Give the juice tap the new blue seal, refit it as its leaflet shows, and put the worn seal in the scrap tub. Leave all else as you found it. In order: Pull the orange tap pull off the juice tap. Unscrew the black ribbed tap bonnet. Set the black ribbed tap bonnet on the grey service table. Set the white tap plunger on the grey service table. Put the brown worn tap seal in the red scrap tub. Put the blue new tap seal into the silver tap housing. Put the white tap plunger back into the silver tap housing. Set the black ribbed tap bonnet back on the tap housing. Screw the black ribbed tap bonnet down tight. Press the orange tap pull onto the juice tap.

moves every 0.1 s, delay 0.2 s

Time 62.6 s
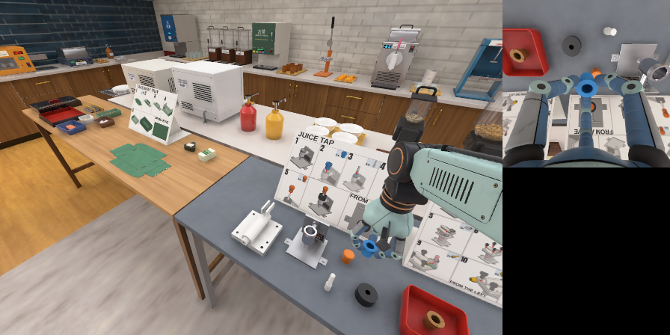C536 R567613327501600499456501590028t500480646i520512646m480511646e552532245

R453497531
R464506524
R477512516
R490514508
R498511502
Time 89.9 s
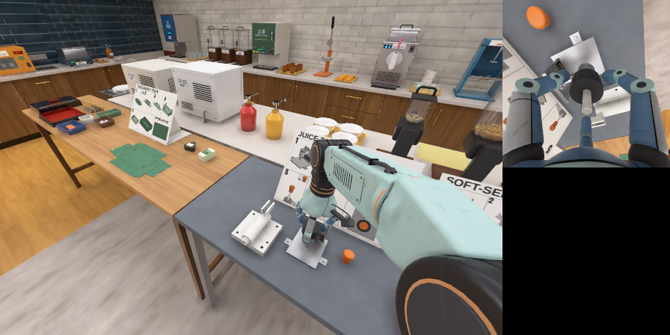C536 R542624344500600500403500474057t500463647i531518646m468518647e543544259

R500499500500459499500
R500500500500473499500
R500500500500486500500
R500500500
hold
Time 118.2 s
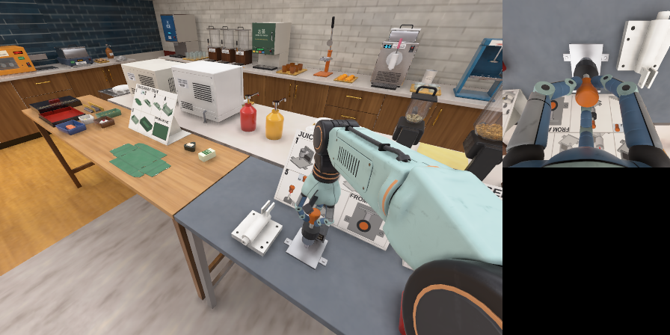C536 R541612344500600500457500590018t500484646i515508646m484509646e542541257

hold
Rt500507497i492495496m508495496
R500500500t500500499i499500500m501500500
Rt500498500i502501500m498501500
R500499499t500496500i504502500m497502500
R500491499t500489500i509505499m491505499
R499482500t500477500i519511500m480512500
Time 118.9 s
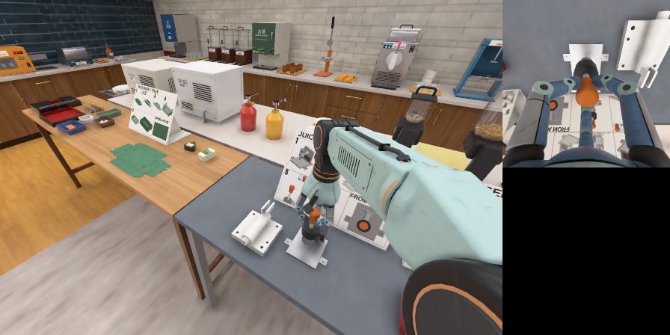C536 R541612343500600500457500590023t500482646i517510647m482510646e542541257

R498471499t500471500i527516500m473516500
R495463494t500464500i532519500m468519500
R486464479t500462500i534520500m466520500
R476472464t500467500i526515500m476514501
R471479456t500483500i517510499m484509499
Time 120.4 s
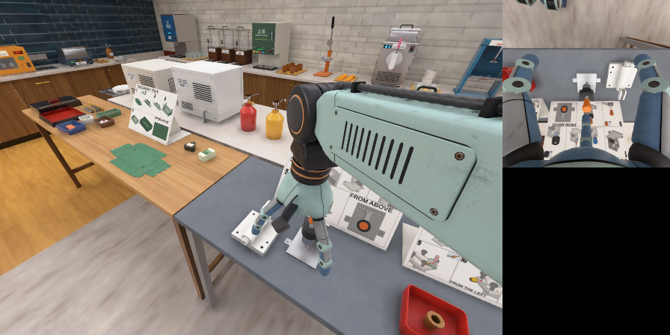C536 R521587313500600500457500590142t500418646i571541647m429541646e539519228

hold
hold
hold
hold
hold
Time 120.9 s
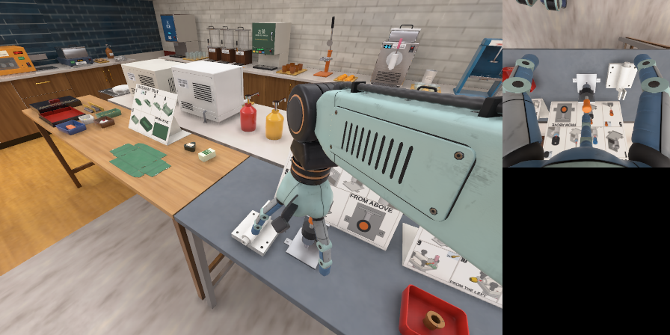C536 R521587313500600500457500590142t500418646i571541647m429541646e539519228

hold
hold
hold
hold
hold
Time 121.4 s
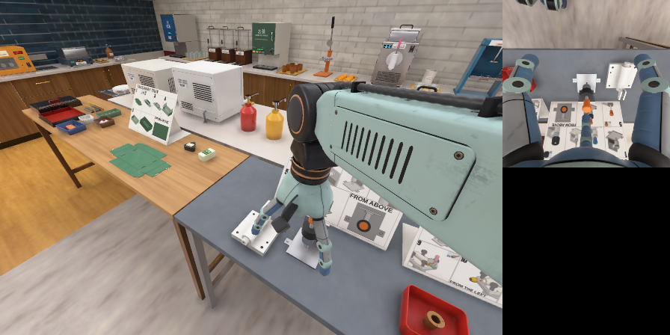C536 R521587313500600500457500590142t500418646i571541647m429541646e539519228

done
